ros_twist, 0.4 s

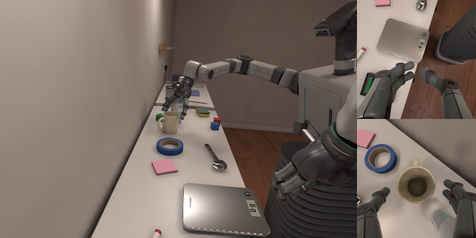R 736 -163 99, 35 36 -87, 71 -71 0, 111, tips 0 -64 146, 12 63 146, -12 63 146. L 467 451 172, 10 -39 -91, -97 -26 0, 10, tips 0 14 146, 12 -12 146, -12 -12 146. Camera 701 802 446, 1 -93 -37, -100 -4 8

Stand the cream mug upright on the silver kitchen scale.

right_twist: {linear: {x: 0.016, y: 0.015, z: -0.062}, angular: {x: 0.00, y: 0.00, z: 0.00}}
right_gripper: {position: 0.111}
right_thumb: {thumb_x: 0.000, thumb_y: 0.000, thumb_z: 0.000}
right_index: {index_x: 0.000, index_y: 0.000, index_z: 0.000}
right_middle: {middle_x: 0.000, middle_y: 0.000, middle_z: 0.000}
left_twist: {linear: {x: 0.001, y: 0.001, z: -0.001}, angular: {x: 0.00, y: 0.00, z: 0.00}}
left_gripper: {position: 0.009}
left_thumb: {thumb_x: 0.000, thumb_y: 0.000, thumb_z: 0.000}
left_index: {index_x: 0.000, index_y: 0.000, index_z: 0.000}
left_middle: {middle_x: 0.000, middle_y: 0.000, middle_z: 0.000}
